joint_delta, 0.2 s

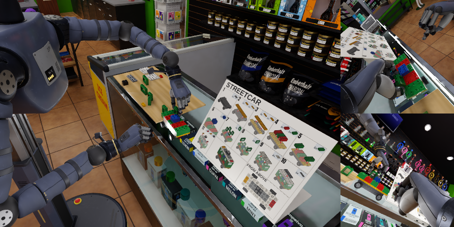R joints 0 36 -52 114 -91 -32 112, 456 -48 73, 78 37 -50, 45 22 86, 0, tips 21 44 80, 18 47 124, 6 43 74, -10 40 66, -22 39 60. L joints 77 42 -93 89 96 -44 -24, 563 110 88, -2 -1 -100, -41 91 0, 25, tips 15 -19 124, 15 -74 125, 6 -44 74, -10 -40 65, -22 -39 58. Torso joints 865. Base. Camera 511 -748 674, 2 82 -58, 100 -3 0

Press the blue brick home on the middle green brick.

Rt500501500i500500500m500500500r500500500l500500500 L509502505506501489508501t500500500i500500500m500500500r500500500l500500500 B500500500
